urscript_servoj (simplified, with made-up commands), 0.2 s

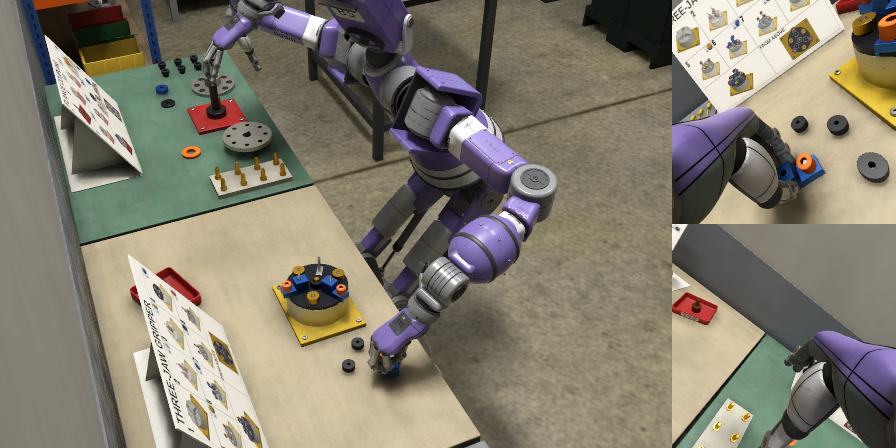R joints 132 48 -52 126 -94 114 -109, 422 -156 332, 0 0 -100, 100 0 0, 96, tips 15 -12 123, 21 106 124, 4 106 125, -13 107 122. L joints 145 108 -120 90 96 -47 -22, 390 587 29, 0 0 -100, -100 1 0, 17, tips 15 -30 124, 24 -62 125, 6 -62 125, -10 -40 61. Torso joints 364. Base. Camera 888 1447 1211, -32 -70 -64, -90 43 -2
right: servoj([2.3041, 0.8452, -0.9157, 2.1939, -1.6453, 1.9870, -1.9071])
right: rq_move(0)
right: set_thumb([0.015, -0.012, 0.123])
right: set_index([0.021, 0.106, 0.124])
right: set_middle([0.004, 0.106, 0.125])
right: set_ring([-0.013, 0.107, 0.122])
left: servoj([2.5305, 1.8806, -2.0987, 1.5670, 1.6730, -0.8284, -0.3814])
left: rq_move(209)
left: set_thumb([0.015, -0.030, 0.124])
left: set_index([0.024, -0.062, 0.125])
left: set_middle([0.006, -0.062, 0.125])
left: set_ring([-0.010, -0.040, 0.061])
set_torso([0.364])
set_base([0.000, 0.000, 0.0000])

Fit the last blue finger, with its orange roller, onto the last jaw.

left: servoj([2.5297, 1.8817, -2.0914, 1.5693, 1.6708, -0.8346, -0.3789])
left: rq_move(248)
left: set_thumb([0.017, -0.054, 0.115])
left: set_index([0.022, -0.049, 0.121])
left: set_middle([0.006, -0.049, 0.119])
left: set_ring([-0.010, -0.040, 0.059])
set_base([0.000, 0.000, -0.0001])
